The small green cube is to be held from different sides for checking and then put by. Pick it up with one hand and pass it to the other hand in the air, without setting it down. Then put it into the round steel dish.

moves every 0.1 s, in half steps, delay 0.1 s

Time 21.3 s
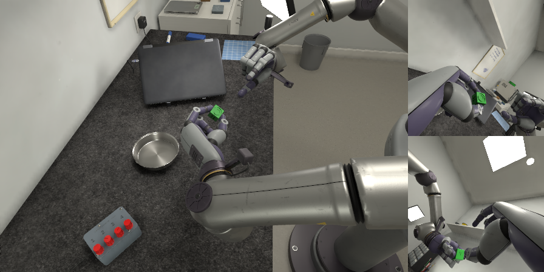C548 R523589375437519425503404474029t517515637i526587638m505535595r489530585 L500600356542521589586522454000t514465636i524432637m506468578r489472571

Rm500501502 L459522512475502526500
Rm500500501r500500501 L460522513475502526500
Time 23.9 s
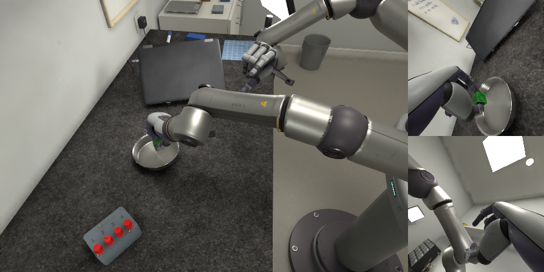C548 R523589376437519424503404474031t517514637i526588638m506536598r489530588 L461643376459591499541517410000t516466636i524431637m505468578r489472571

hold
hold
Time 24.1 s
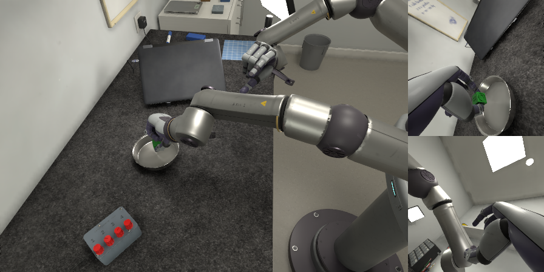C548 R523589376437519424503404474031t517514637i526588638m506536598r489530588 L461644376458591498541517410000t516466636i524431637m505468578r489472571

L497522504497500504500
L493542508495500507500
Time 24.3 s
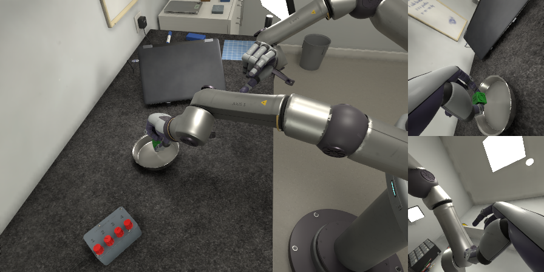C548 R523589376437519424503404474031t517514637i526588638m506536598r489530588 L461644376458591498541517410000t516466636i524431637m505468578r489472571

R500500500 L493550508494500505500
L494544505
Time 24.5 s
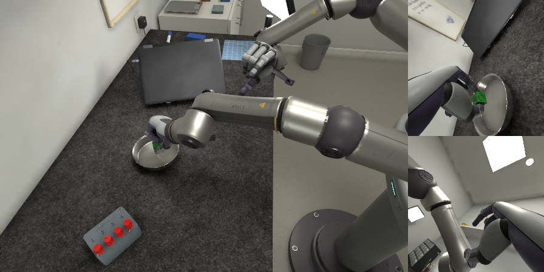C548 R523589376437519424503404474031t517514637i526588638m505536598r489530588 L460648377456590496540516410000t516466636i524431637m506468578r489472571

L497534504499500503500
L498524501
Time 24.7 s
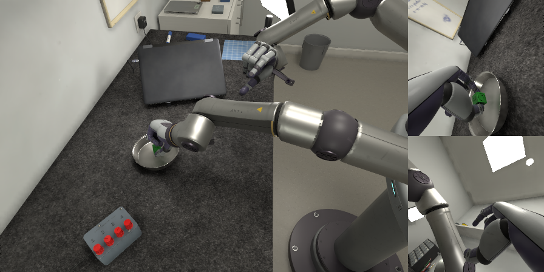C548 R523589376437519424503404474031t517514637i526588638m506536598r489530588 L460654378455589495540515410000t516466636i524431637m505468578r489472571

L500512500
hold
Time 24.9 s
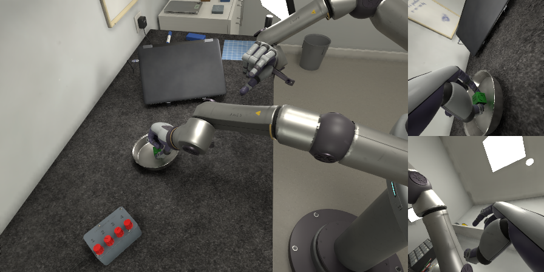C548 R523589376437519424503404474031t517514637i526588638m506536598r489530588 L459656378454589495540515410000t516466636i524431637m506468578r489472571

hold
Lt505483494i498518493
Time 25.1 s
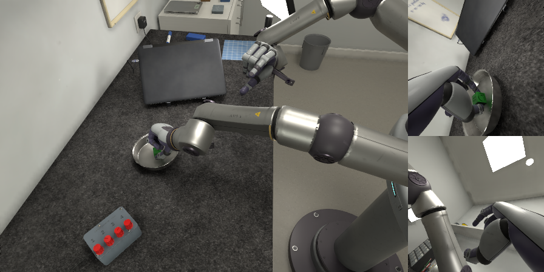C548 R523589376437519424503404474031t517514637i526588638m505536598r489530588 L459656378454589495540515410000t516466636i524431637m505468578r489472571

L502500499t502494498i500506498
L502498499t500501500i500499500
Lt500501500i500499500
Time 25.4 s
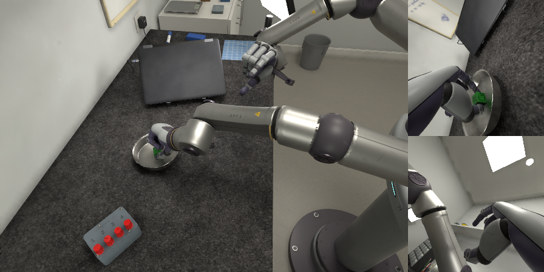C548 R523589376437519424503404474031t517514637i526588638m505536598r489530588 L460656378454589495540515410001t516467636i524431637m506468578r489472571

L501496502t500502500i500499500
L501492502t500502500i500498500
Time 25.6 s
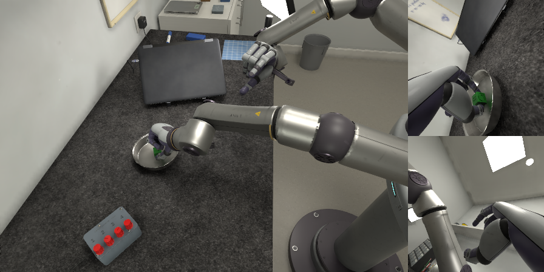C548 R523589376437519424503404474031t517514637i526588638m505536598r489530588 L460656378454589495540515410003t516468636i524429638m506468578r489472571

L502476499t501507500i501494500m500500503r500500503
L504456498t501511501i501489501m500498510r500499510
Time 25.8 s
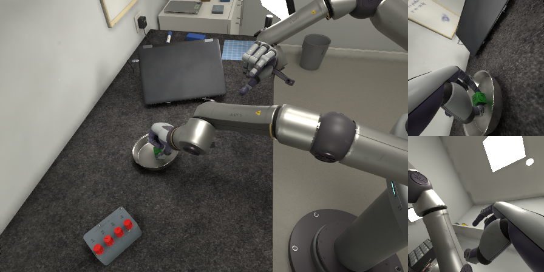C548 R523589376437519424503404474031t517514637i526588638m505536598r489530588 L460655378454589495540515410004t516469636i524428637m505468578r489472571

L509430496i501492501m500498510r500499511
L518416491m500497510r500498510
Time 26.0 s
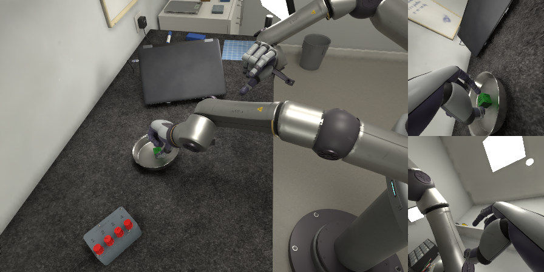C548 R523589376437519424503404474031t517514637i526588638m506536598r489530588 L460649378454589495540515410016t516476636i525421638m506467585r489472577

L525410487i500499500m500497509r500498508
L530414487499500498500m500498508
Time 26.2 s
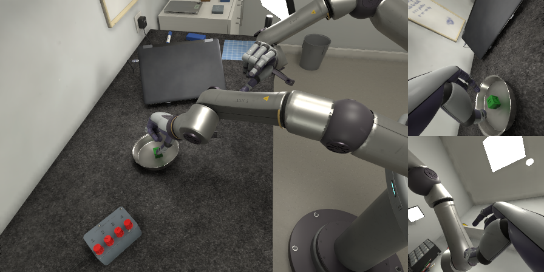C548 R523589376437519424503404474031t517514637i526588638m505536598r489530588 L463639376454589495540515410020t516479637i525419638m505465591r489471583

L526428489m500499506r500499503
L519448493r500499502
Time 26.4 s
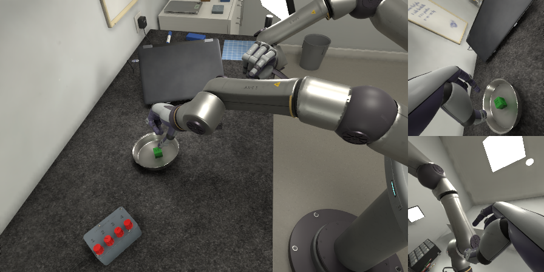C548 R523589376437519424503404474031t517514637i526588638m506536598r489530588 L466630375454589495540515410022t516480637i525419638m506464596r489470587

L511474495
L504490498
